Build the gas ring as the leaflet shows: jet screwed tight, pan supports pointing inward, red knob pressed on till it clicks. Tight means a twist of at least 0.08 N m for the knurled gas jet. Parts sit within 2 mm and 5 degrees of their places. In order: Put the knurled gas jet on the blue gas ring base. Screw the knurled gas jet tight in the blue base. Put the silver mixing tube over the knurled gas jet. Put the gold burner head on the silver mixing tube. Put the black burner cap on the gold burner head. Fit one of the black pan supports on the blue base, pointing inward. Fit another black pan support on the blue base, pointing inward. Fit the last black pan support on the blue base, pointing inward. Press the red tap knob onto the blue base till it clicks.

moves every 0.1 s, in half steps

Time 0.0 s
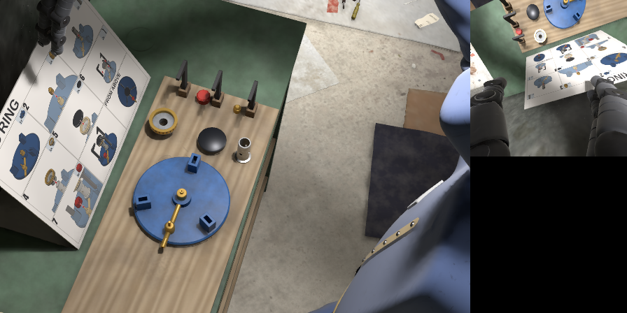C561 R458766469500600500437500422153t500408677i515590678m485590678e567680489

R501498497t500501500i500499500m500499500
R522502497500498500500t500509500i500491500m500491500e517492508
R555510500500496500500t500512500i500488500m500488500e551470519
R582516501501492502500t500511500i500489500m500489500e580454524
R597520501500490500500t500508499i500490499m500490499e589452523
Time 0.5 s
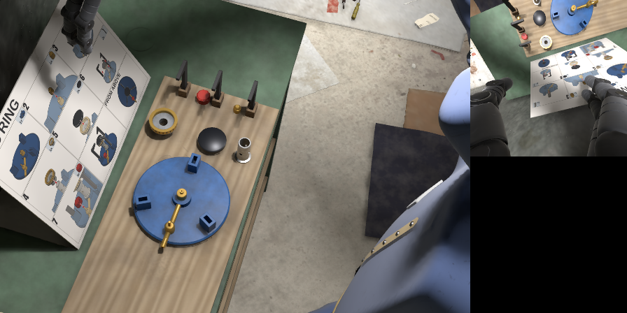C561 R470769470500600501441500420134t500421677i515577679m485577679e577674492

R598526500500488500500t500507500i500489500m500489500e582472535
R597532501499488498500t500506500i500489500m500489500e576494553
R594538501497488499500t500506500i500489500m500489500e568508561
R594538501497486499500t500507500i500489500m500489500
R593540499499486498500t500507500i500489500m500489500
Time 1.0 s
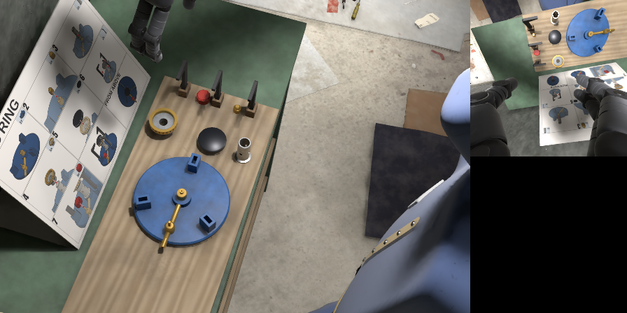C561 R495779471499600500450500413107t500431677i515561678m485561678e598670504

R593544499499486498500t500508500i500489500m500489500
R587550498499486498500t500509500i500488500m500488500
R585554499500486500500t500509500i500488500m500488500e555522543
R581562500502488499500t500509500i500488500m500488500e545532547
R574566497499488498500t500509500i500488500m500488500e532548553
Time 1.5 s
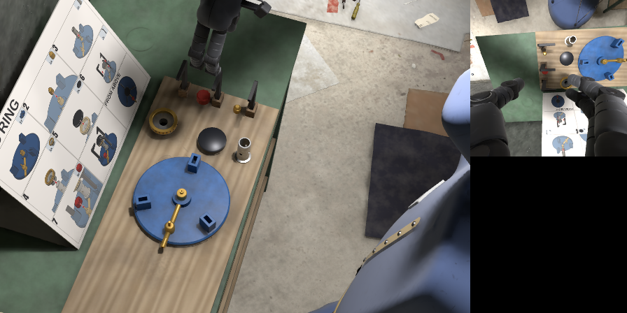C561 R517794472499600501461500408077t500444677i515543678m485543678e613676517

R560574497499488498500t500509500i500488500m500488500
R547580498499490498500t500511500i500488500m500488500
R529570497500492500500t500511500i500487500m500487500
R515554497t500512500i500494500m500494500
R507536496t500512500i500495500m500495500e490518511
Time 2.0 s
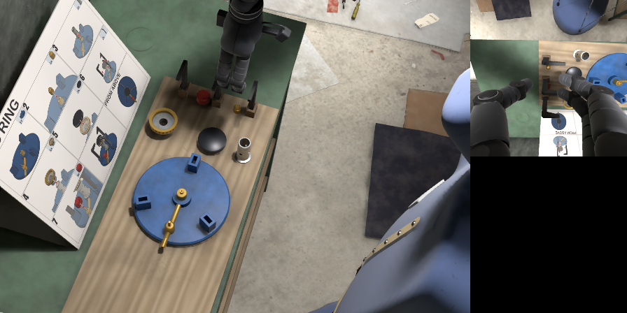C561 R526812472499600500468500405046t500460677i515528678m485528678e614687527

R502520496t500513500
R501508497t500502499
Rt500507498i500493498m500493498
Rt500505500i500499500m500499500
Rt500508499i500495499m500495499
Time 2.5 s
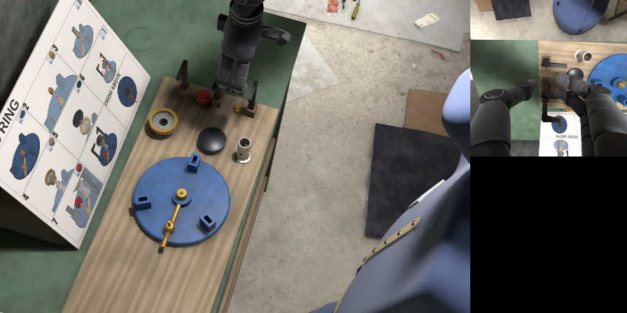C561 R526814472499600500468500405030t500472676i515523678m485523678e613688527

Rt500513496i500492497m500492497
Rt500502500i500501500m500501500
Rt500497501i500505501m500505501
R501496494
hold
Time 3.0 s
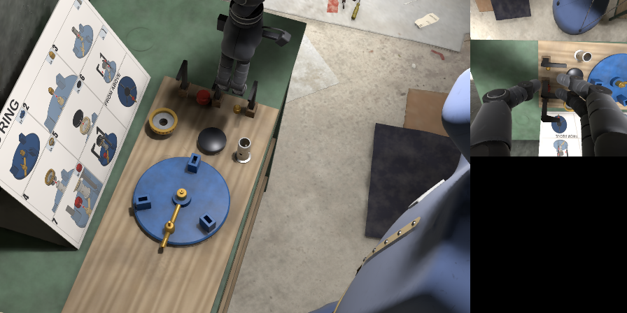C561 R526813472499600500468500405029t500474676i515525678m485525678e613688527

R499496496
hold
hold
R501486497501502497500
R500478500501504497500
R499490498
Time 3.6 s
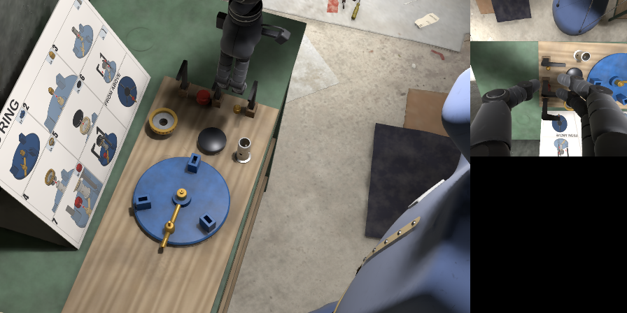C561 R526812472500600500467500406030t500473676i515525678m485525678e613687526

R500510500500502500500
R502516499
R501512497
hold
hold
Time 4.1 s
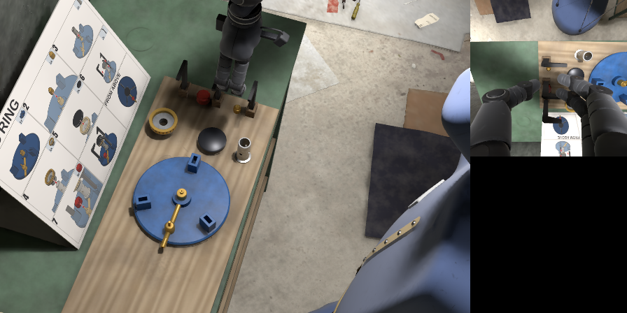C561 R526814472501600500465500406030t500473676i515525678m485525678e612689527

hold
R499526498
R499554498501502502500e480530513
R499568498e475538516
R500568500e476540518
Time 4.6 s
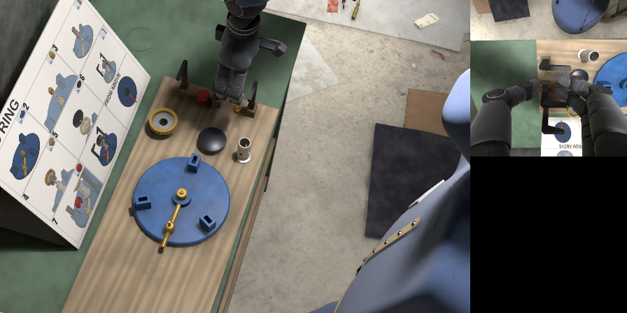C561 R526822472500600500465500406030t500473676i515525678m485525678e608693529

R500568500e474544519
R502568499e474546519
R501562497e477542515
R499552498
R498534497
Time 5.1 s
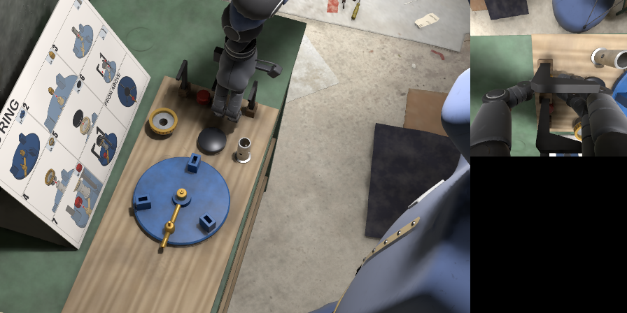C561 R526841473500600500465500406030t500473676i515525678m485525678e600703532

R501518497
hold
R503500498
hold
R501498497
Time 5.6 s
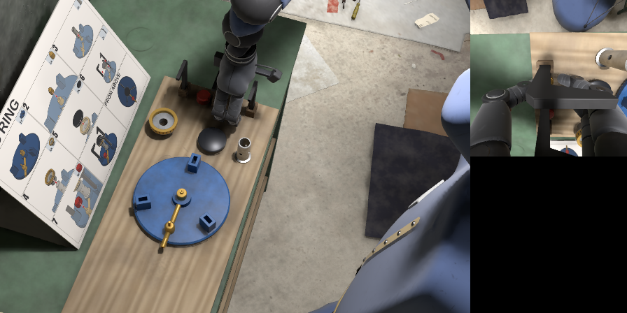C561 R526843473500600500465500406030t500473676i515525678m485525678e600705533

Rt500503500i500496500m500496500
Rt500504500
Ri500495500m500495500
Rt500504500i500495500m500495500
Rt500504500i500495500m500495500
Ri500495500m500495500
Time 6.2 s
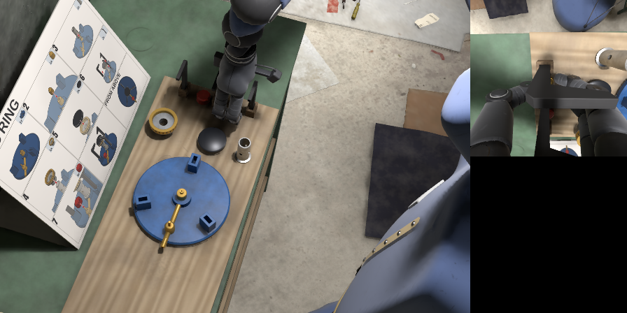C561 R526843473500600500465500406018t500479676i515519678m485519678e600705533

Rt500504500i500495500m500495500
Rt500504500i500495500m500495500
Ri500495500m500495500
Rt500499500i500499500m500495500
Rm500495500
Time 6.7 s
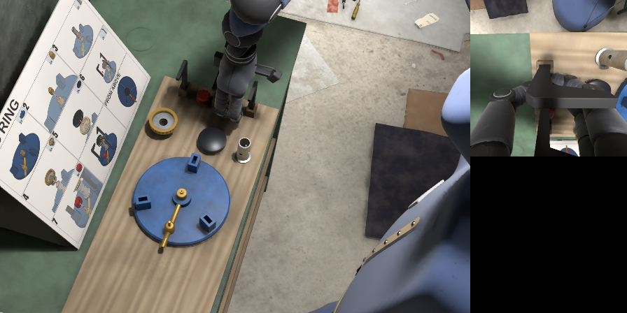C561 R526843472500600500465500406009t500482676i515515679m485512678e600705533

Ri500500499m500495500
Rt500502499i500497499m500500499
Rt500505499i500495499m500499499
Ri500495499
hold
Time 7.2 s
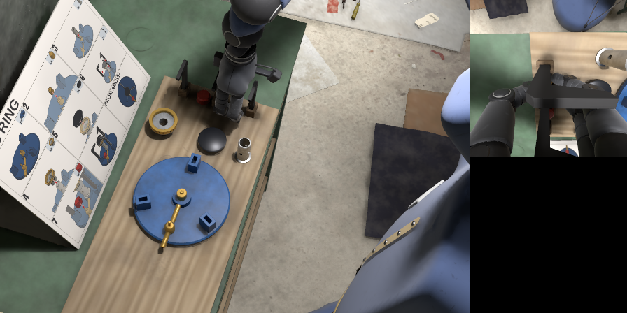C561 R526843473500600500465500406007t500482676i515514678m485509677e600705533

Rt500504499i500495498m500499499
hold
hold
R501470497
R501438497e528466491
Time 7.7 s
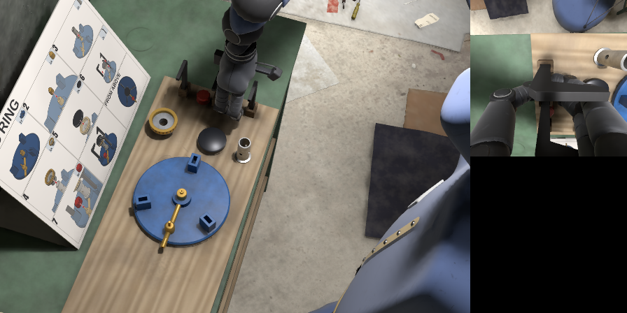C561 R526840473500600500465500406006t500483676i515514678m485507676e601704533

R501406494e539448486
R502394492e543442482
R500398493500494500500e542446480
R497410492500484500500
R490432478501462497500
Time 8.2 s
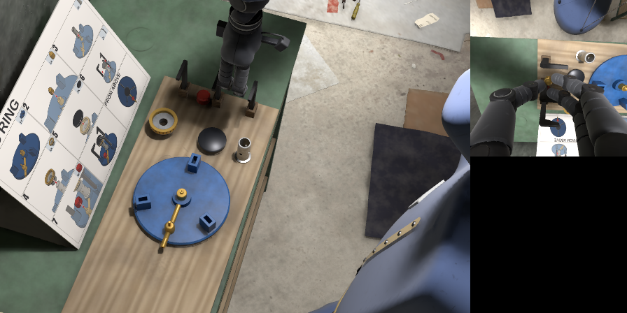C561 R526816471499600500472500404006t500483676i515514678m485507676e611690528

R484456460501442497500
R478474448500430500500e471472466
R479482447500428500500
R482486450500428500500
R484490453500428500500e472486475
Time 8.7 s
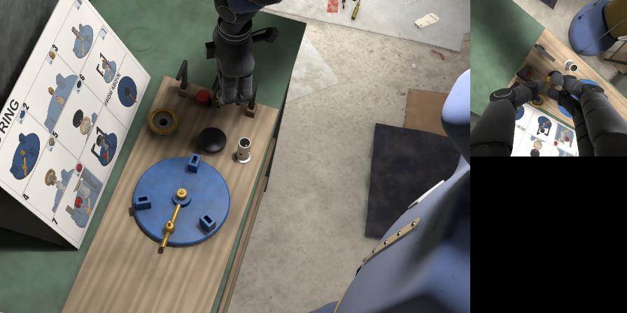C561 R521810459500600500535500406006t500483676i515514678m485508676e604682519

R483494456500428500500e471486474
R482496454500428500500e469488475
R483500456500426500500e470490476
R483500459500426500500e472490475
R483500459498428501500e473492477
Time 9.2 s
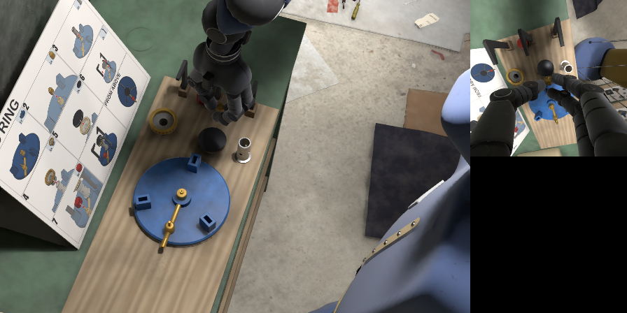C561 R516810448500600500585500448006t500483676i515514678m485508676e596678511

R483500459498428501500e473492477
R484500460500428500500e474490474
R484500460500428500500e474492474
R484502460500428500500e474492474
R486504461498428501500e475492473
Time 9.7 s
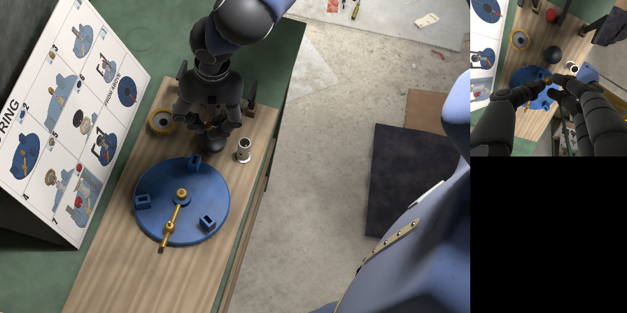C561 R512811438500600500599500511006t500483676i515514678m485508676e588675503

R487506458498428501500
R487508458500428500500
R484510458500426500500
R483512459500426500500e469494468
R483514459498428501500e470494465
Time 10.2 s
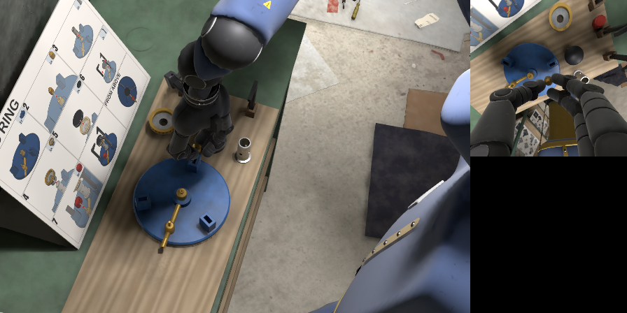C561 R508814428501600500572500570006t500483676i515514678m485508676e580672494

R483518459498428501500e467496464
R484522458498428501500
R485526459501428502500
R486534464501428502500
R488538470500434500500e461512470
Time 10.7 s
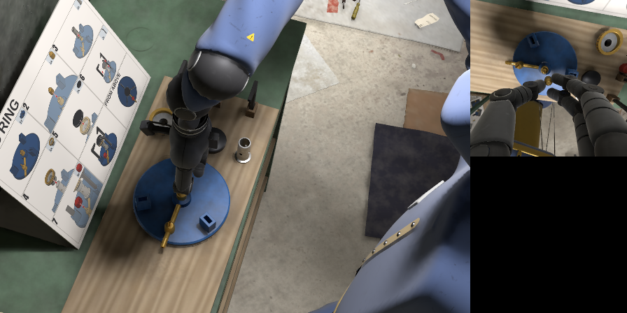C561 R504822419501600500514500599006t500483676i515514678m485508676e570672483

R493538478498446501500e470512479
R497530488498462501500
R499522496498478501500
R502514499
R502508499
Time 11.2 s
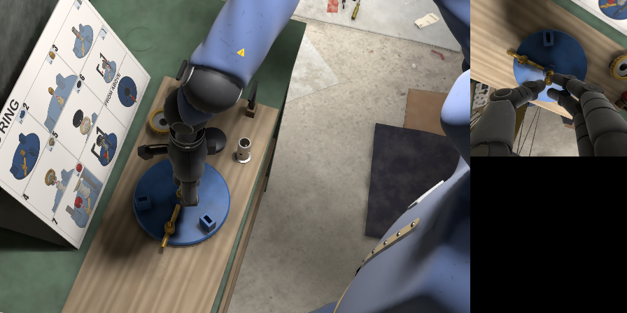C561 R503829417501600499490501599006t500483676i515514678m485508676e565674480

hold
R499498496
hold
hold
R499500498504500502500
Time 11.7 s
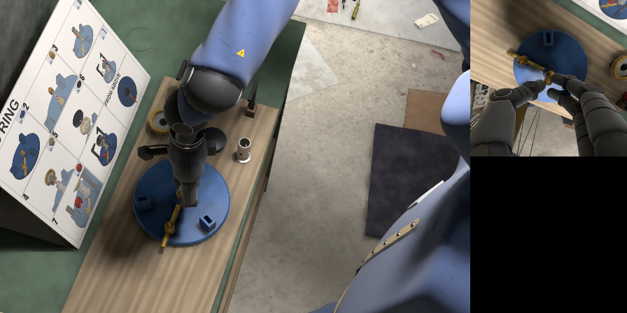C561 R503829417500600499490501600006t500483676i515514678m485508676e565675480

R497504499
R497504499505500504500
R498504501
R500504500502500503500
R502504499
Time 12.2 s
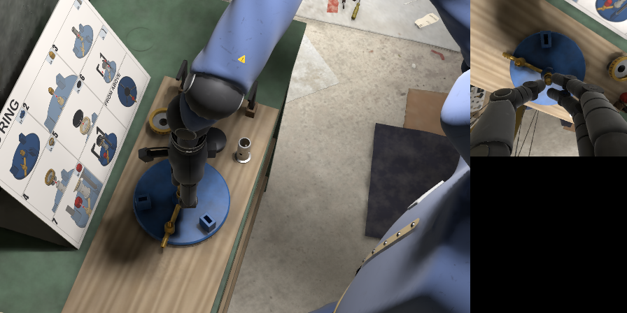C561 R502830418497600502490498599006t500483676i515514678m485508676e564675478

R501504497
R501504497
R501504497
R501504497
R501504497
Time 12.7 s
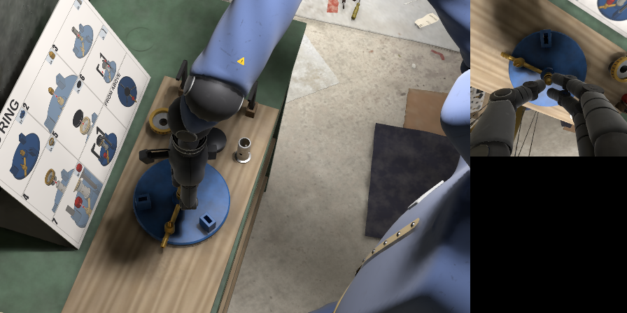C561 R502832418497600502490498599006t500483676i515514678m485508676e563676479

R501504497t500503499i500493497
hold
R501498497
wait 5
R498498494500540500500t500504499m500499500
R499498491499580498500t500506498i500492497m500498499
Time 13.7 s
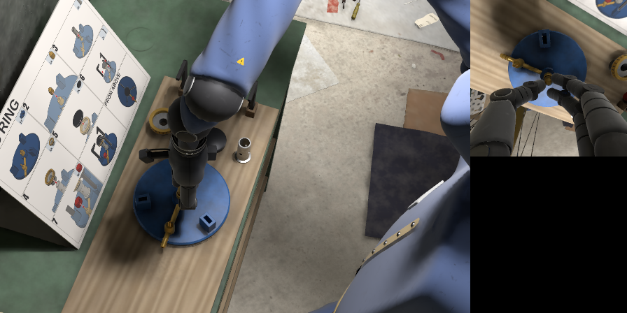C561 R502832418498600502501498600005t500483676i515514678m485507676e562677479

R498498489499598498500e486528519
R496498491499602498500i500491497m500498500e486526519
R496498491499602498500e488528522
R495498492498602501500e490532528
R494498494498602501500e491534530
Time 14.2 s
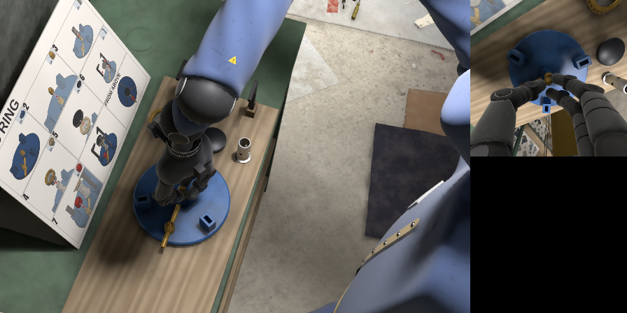C561 R501832416501600501579499561004t500484676i515514678m485505676e559684485

R494498494498602501500e491534530
R495500496498602501500e493534529
R493500497500600500500
R493500497500600500500e492532524
R494498499500600500500
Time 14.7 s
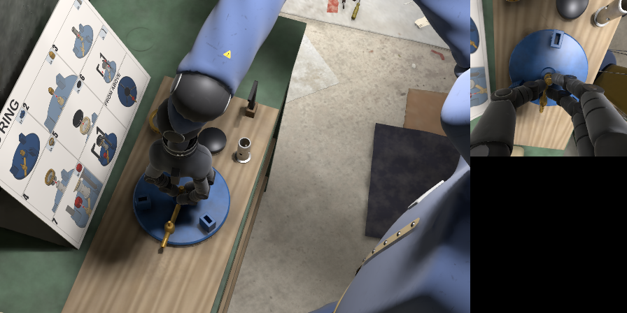C561 R500832416501600500597499474003t500484676i515514678m485505676e557691492

R494498499500600500500e495530522
R496498501500600500500
R497498502500600500500e496528519
R497500502500600500500
R498498501502600499500
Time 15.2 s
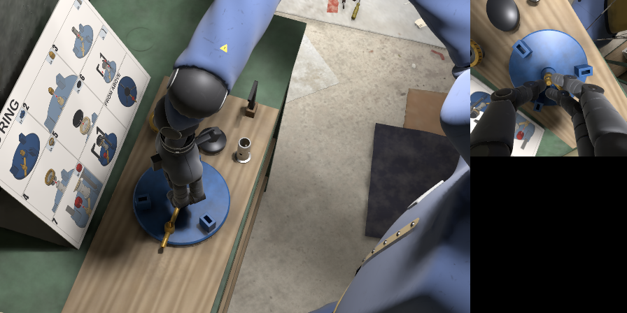C561 R499832417500600499539499408004t500484676i515514678m485505676e556699497

R499498503502600499500e496528519
R499498503500600500500
R501498502500600500500e500524519
R504498502500600500500
R504498502502600499500
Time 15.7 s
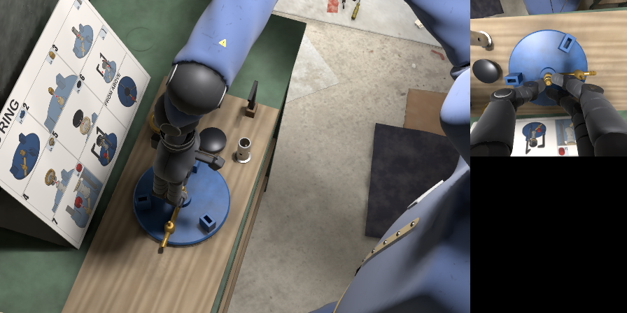C561 R499832418500600499451499413004t500483676i515513678m485505676e556705502

R506498501502600499500e497526517
R506500498500600500500
R506498498500598500500e499522513
R505498497500568500500
hold
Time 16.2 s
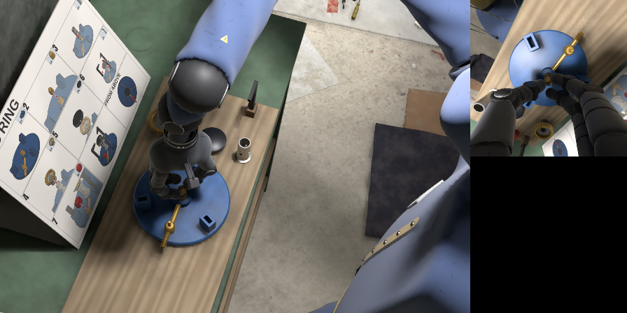C561 R500832419500600500403499476004t500483676i515513678m485505676e556710505

R501498494500506500500
hold
hold
R501498497500500500500
hold
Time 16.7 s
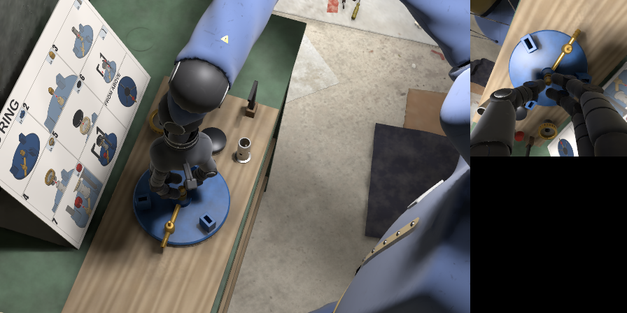C561 R500832419499600500402499480004t500483676i515513678m485505676e556711505

hold
hold
R501498497500500500500
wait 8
Rt500504499i500495498
Rt500501500i500499500
Rt500499500i500501500m500501500
Rt500497500i500502500m500503500
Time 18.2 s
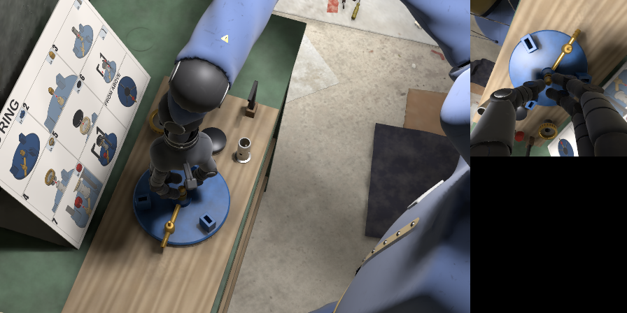C561 R500832419499600499402499480005t500483677i515514679m485505676e556711506

Rt500496499i500503499m500504500
Rt500494500i500506500m500508501
Rt500495500i500506500m500512501
Rt500498500m500512501
Rm500508501
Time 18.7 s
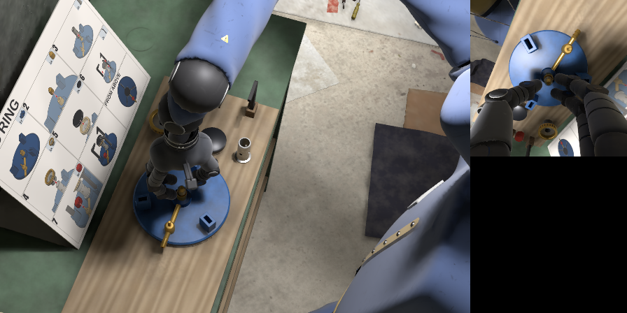C561 R500832419499600499402499480020t500476676i515521678m485517677e556711506

Rt500501500m500505501
R501498497500490500500
R498500497500458500500
R497500495503432501500
R496500493503418501500e498482487
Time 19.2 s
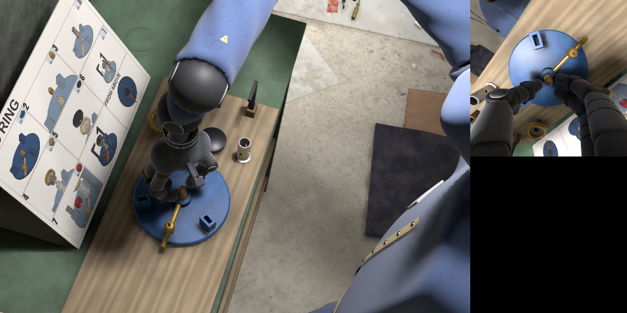C561 R499832419499600500411499455022t500477676i515522678m485521678e555710505

R497498492500408500500e501480487
R496498493500400500500e504476488
R497498495500398500500e503478486
R497498492500400500500
R499498491500398500500e500480486
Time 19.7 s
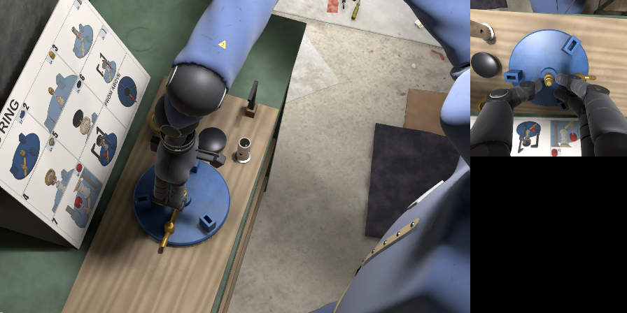C561 R498833418500600500478500403022t500477676i515522678m485521678e556704500

R499498491500398500500e501476483
R501498490500400500500e501476483
R501498490500398500500e502476482
R503498491500400500500e502476482
R506498491500398500500e503478483
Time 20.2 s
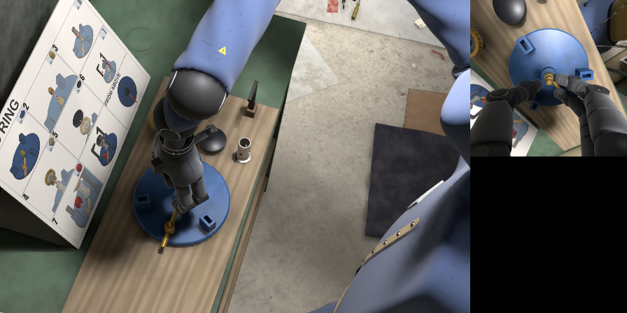C561 R499833416500600499564499423022t500477676i515522678m485521678e556697495

R507498493500398500500e505476482
R506498494500398500500e505476482
R506498494500400500500e505476482
R507498496500398500500e506476484
R507498496500398500500e506476484
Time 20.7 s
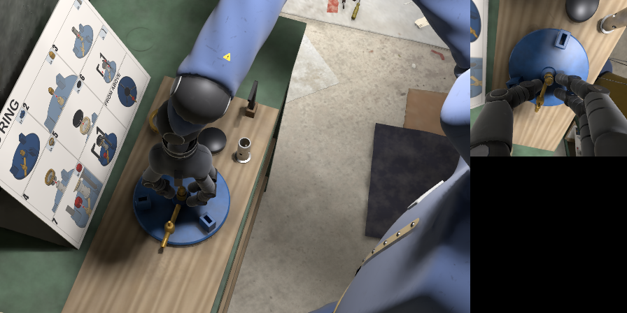C561 R500833415501600500600499505022t500477676i515522678m485521678e557690489

R506498498500398500500e508474483
R507500500500400500500
R506498501500400500500e509476485
R507498503500398500500
R506498501500398500500e511476483
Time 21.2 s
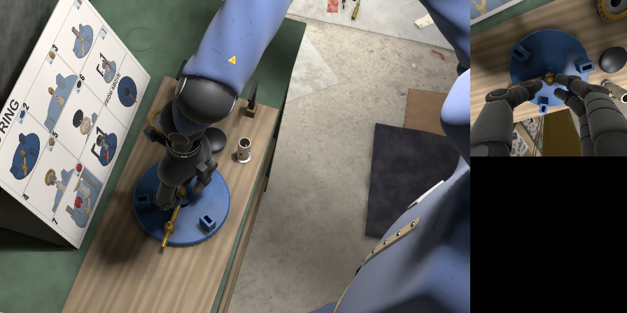C561 R502833416500600501556499583022t500477676i515522678m485521678e559682484

R503498505500398500500
R501498504500398500500e510476482
R501498504500400500500
R501498504500400500500e507478478
R501498504500398500500
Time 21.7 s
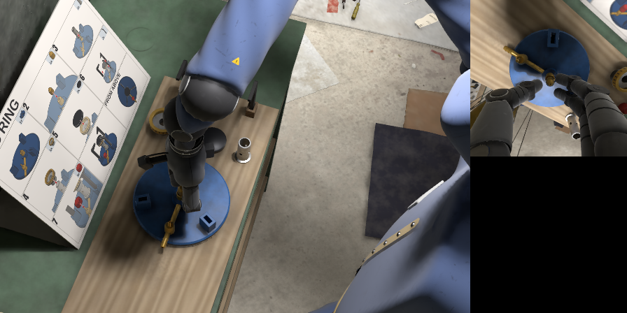C561 R502833418500600501469499595022t500477676i515522678m485521678e562676478

R498498504500398500500e506478477
R496498505500400500500
R497498502500428500500
R499498498500466500500
hold
